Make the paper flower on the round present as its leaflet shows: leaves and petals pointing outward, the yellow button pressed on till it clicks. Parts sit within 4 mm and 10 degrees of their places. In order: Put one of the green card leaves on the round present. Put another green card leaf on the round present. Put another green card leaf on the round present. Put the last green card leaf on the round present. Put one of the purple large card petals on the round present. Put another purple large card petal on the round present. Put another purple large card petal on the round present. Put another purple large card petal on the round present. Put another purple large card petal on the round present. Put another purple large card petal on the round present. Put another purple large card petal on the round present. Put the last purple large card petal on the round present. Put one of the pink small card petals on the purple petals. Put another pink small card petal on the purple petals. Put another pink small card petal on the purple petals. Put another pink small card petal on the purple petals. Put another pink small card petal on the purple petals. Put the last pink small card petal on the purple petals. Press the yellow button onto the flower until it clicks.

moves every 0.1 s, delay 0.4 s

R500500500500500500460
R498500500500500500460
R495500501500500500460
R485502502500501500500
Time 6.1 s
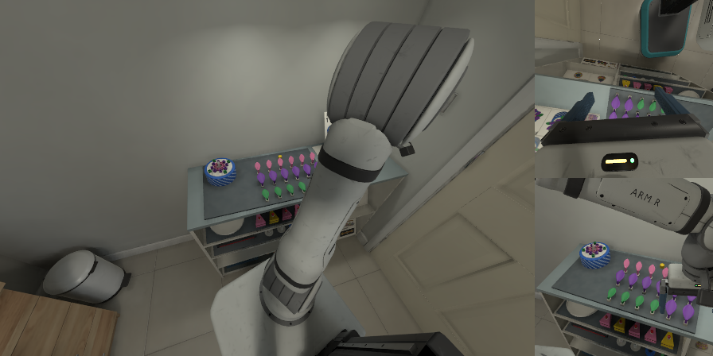C547 R583616366500600500415501448110e530520299

R472506504500503500500
R456516506499505500500
R444527508499505500500
R438535509499506500460
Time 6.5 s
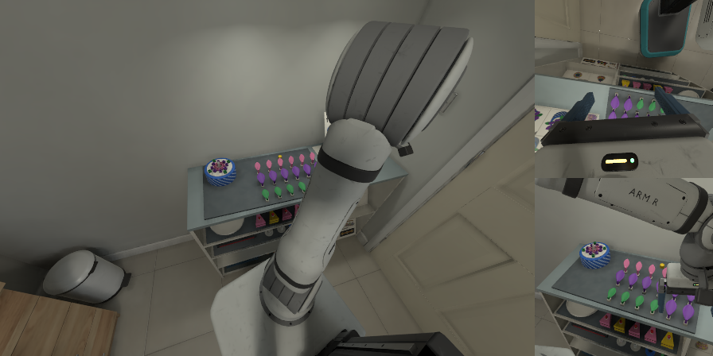C547 R582616366500600500414501448110e529520299

R436540509499506500460
R435542509499506500460
R434543509499506500460
R434543509499506500460
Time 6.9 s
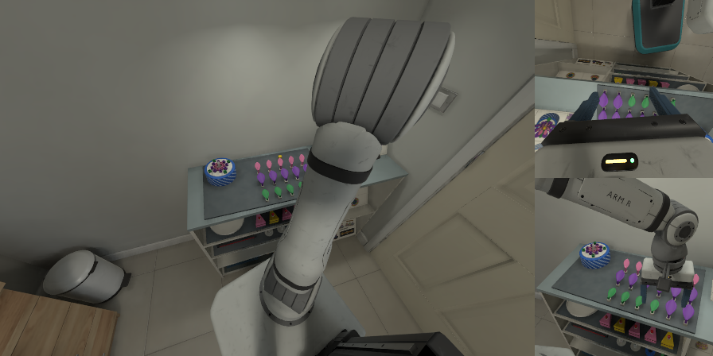C547 R562625369501600499411501454087e524519298

R434543509499506500463
R435543509499507501500
R437542509500506501500
R447540507500505501500
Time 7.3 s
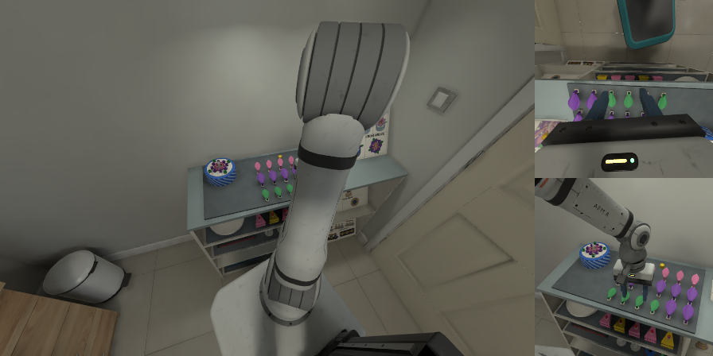C547 R535642372502600497407501462051e520521305

R459537506500504501500
R474528504500503501500
R487517502
R496507501
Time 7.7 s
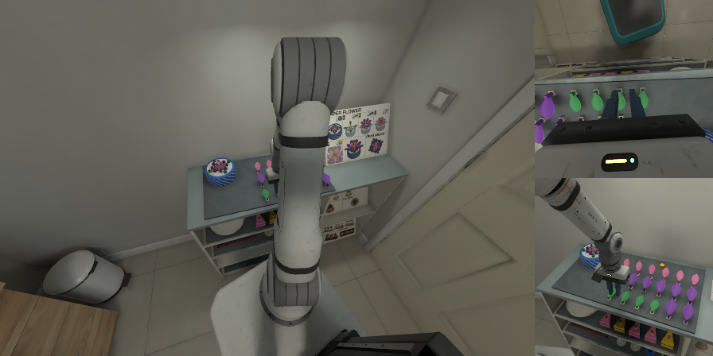C547 R509660376502600496405501470019e513526320

hold
hold
R500500500
hold
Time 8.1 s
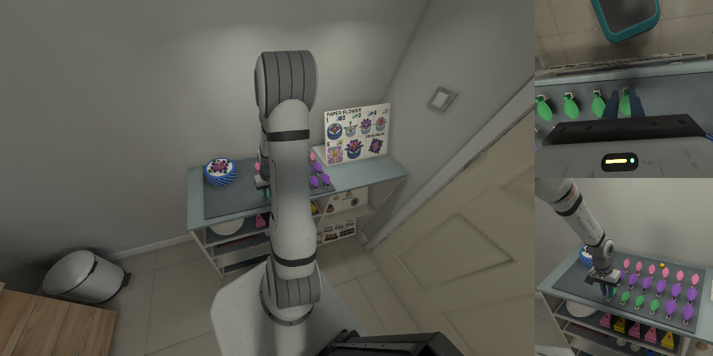C547 R499670377502600495404500473019e506532331

R499506500
R497514500
R497516501
R498510501500500500482
R500504500
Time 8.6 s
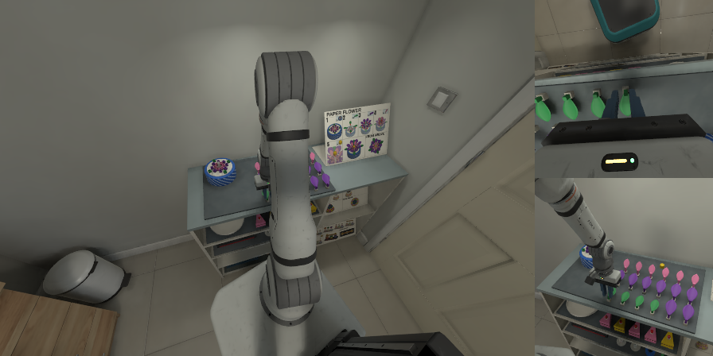C547 R499670377501600496404500473019e506532332

hold
hold
hold
hold
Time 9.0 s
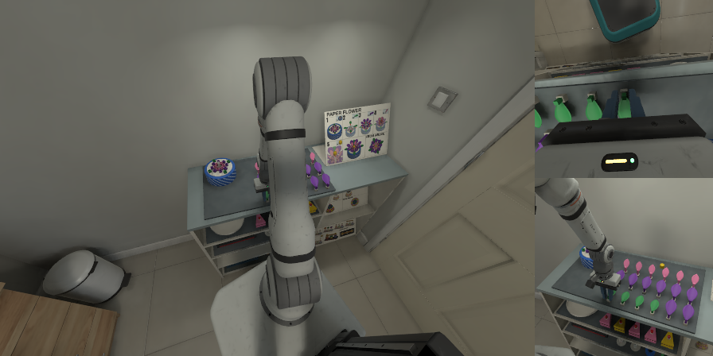C547 R498675377501600495404500473019e505535336

hold
R500497500
R500492500
R498481501
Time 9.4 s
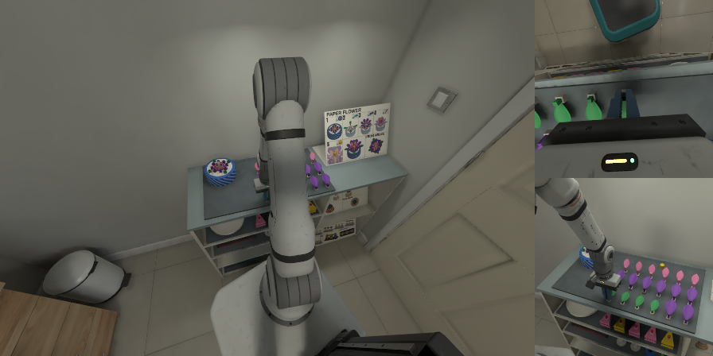C547 R499676377501600496404500473007e505535336

R496467503
R488456509500498500500
R478451517500496500500
R465455527500493500500
R455464535500491500500
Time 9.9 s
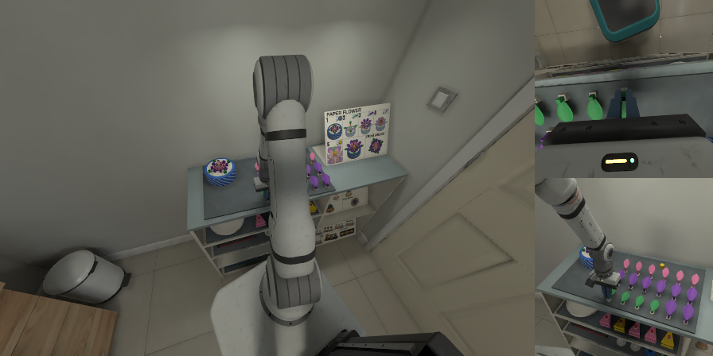C547 R498672377501600496404500473007e505533333

R449477540500491500500
R447490541500491501500
R446498541500490501500
R446500541501490501500
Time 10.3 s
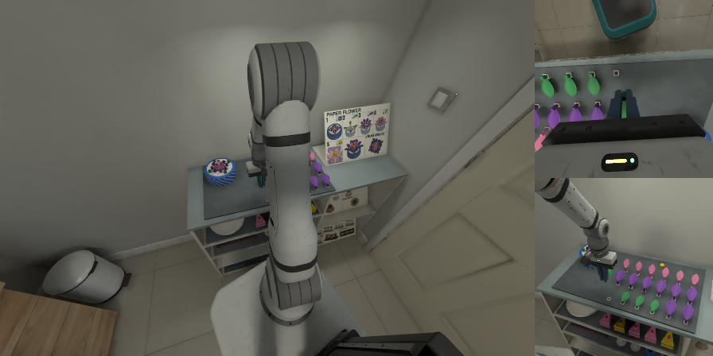C547 R490653384502600496405500468007e504528324

R446501541501490501500
R447501541501490501500
R447502542501490501500
R447504541501490501500
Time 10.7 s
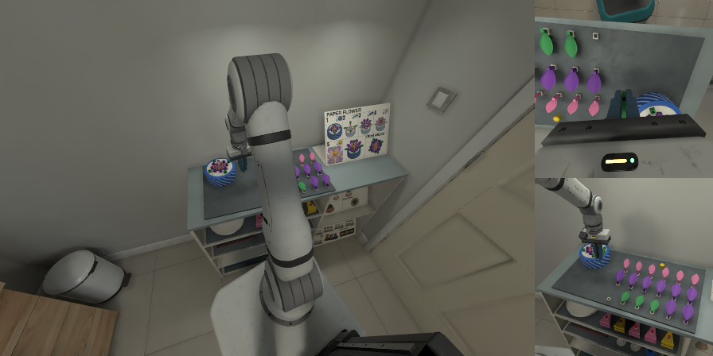C547 R468647400502600496410500456007e494534332

R452510536501491501500
R460518530501493501500
R473520522501495501500
R485517513
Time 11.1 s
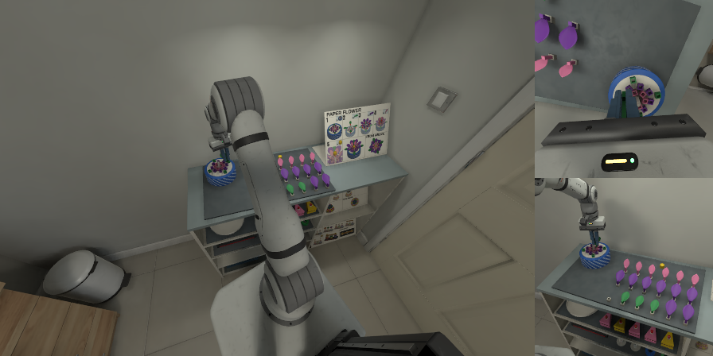C547 R445646417502600497418500443007e482547344

R494509505
R499503501
hold
R501500500500499500500
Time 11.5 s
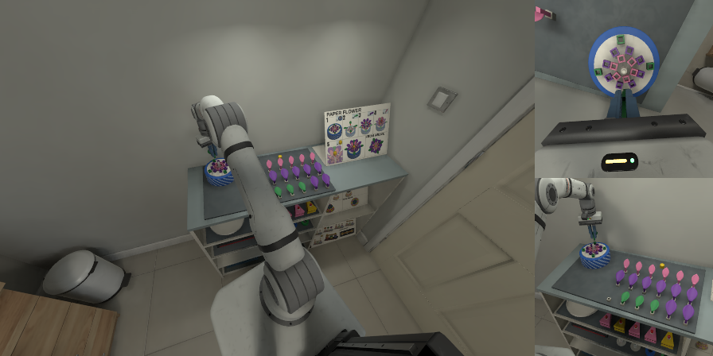C547 R429652429502600498424500435007e472565354

hold
R500500500
hold
R500501499
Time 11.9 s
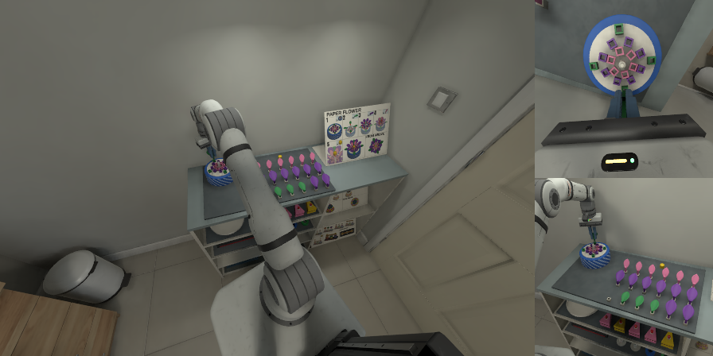C547 R427655431501600498425500434007e471567355

R499503498
R499504498
R499505499
R500506500
R500506500
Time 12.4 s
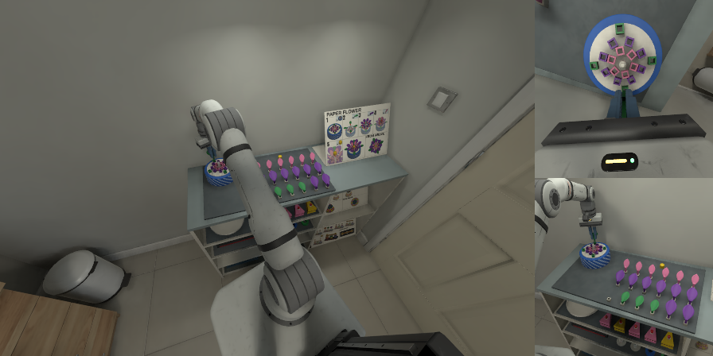C547 R427655431501600498425500434007e471568355

R500506500
R500506500
R500504500
R500502500501500500514
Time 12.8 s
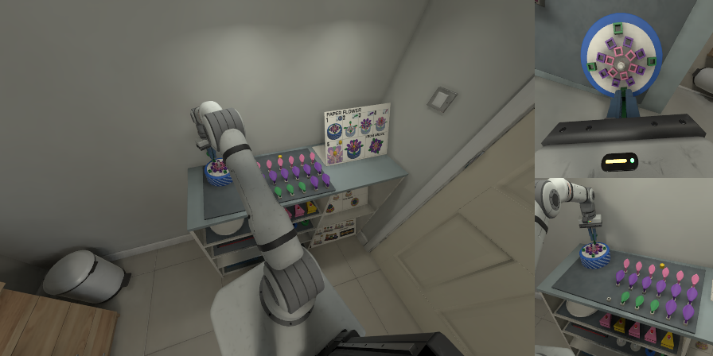C547 R426657430501600498425500434007e470568356

R500501500501500500503
hold
hold
hold
